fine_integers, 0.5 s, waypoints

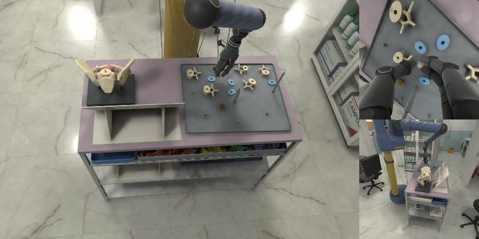R 475 -323 953, -1 -27 -96, 2 96 -27, 6, tips 0 -17 177, 15 9 177, -15 16 179. Base. Camera 1034 -1203 2159, -34 38 -86, 66 75 6
47516,-32256,95337,-310,-31088,4268,644,0,-1677,17692,1517,863,17726,-1517,1570,17869,0,0,0

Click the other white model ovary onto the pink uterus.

46263,-42059,97651,1599,-31505,3115,0,0,-1228,17492,1517,660,17626,-1517,865,17669,4,5,6
